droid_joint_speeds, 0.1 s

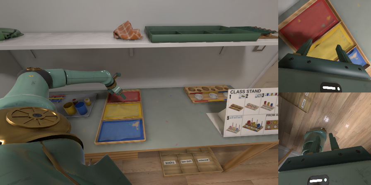R joints 40 59 -49 127 102 -119 97, 360 -270 143, 5 0 -100, 0 -100 0, 30. L joints 53 83 -69 88 99 -51 14, 464 546 131, 42 -4 -91, -9 -100 0, 80. Torso joints 380. Base. Head 41 39. Camera 115 57 628, 58 51 -63, 66 -75 0

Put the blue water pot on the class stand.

[0.01, -0.01, -0.01, 0.00, 0.01, -0.01, 0.02, 0.73, 0.00, 0.00, 0.00, -0.01, 0.01, 0.01, -0.02, 0.27, 0.000, -0.168, 0.134, 0.00, 0.00, 0.00]
